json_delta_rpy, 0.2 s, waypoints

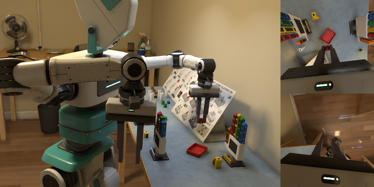R 430 -331 1118, 0 0 -100, -90 -44 0, 36. L 438 303 1005, 1 1 -100, -84 -54 -1, 21. Base. Camera 796 -957 1553, -45 83 -32, 87 49 5

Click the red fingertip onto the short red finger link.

{"right": {"position": {"x": 0.1, "y": 0.0, "z": 0.1}, "rotation": {"roll": 0.1, "pitch": -0.1, "yaw": 0.0}}, "left": {"position": {"x": -42.8, "y": -36.9, "z": 26.6}, "rotation": {"roll": -0.4, "pitch": 0.6, "yaw": 2.5}, "grip": 0.00}}
